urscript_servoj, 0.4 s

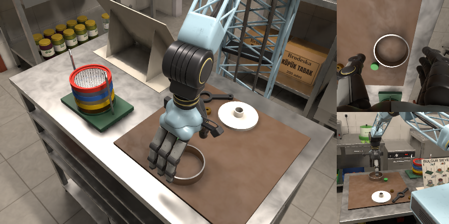R joints -19 64 -16 68 18 50 10, 889 151 95, 1 0 -100, 99 -17 1, 149, tips 0 -88 176, 30 85 178, 0 85 178, -30 85 178. Torso joints 667. Base. Camera 1326 393 718, -60 -40 -69, -55 84 -1
servoj([-0.3262, 1.1233, -0.2717, 1.1841, 0.3194, 0.8692, 0.1692])
rq_move(5)
set_thumb([0.000, -0.088, 0.176])
set_index([0.030, 0.085, 0.178])
set_middle([0.000, 0.085, 0.178])
set_ring([-0.030, 0.085, 0.178])
set_torso([0.667])
set_base([0.000, 0.000, 0.0000])

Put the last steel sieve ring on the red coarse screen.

servoj([-0.3213, 1.1579, -0.2633, 1.1757, 0.3224, 0.8418, 0.1679])
set_middle([0.000, 0.086, 0.178])
set_base([0.000, 0.000, -0.0001])
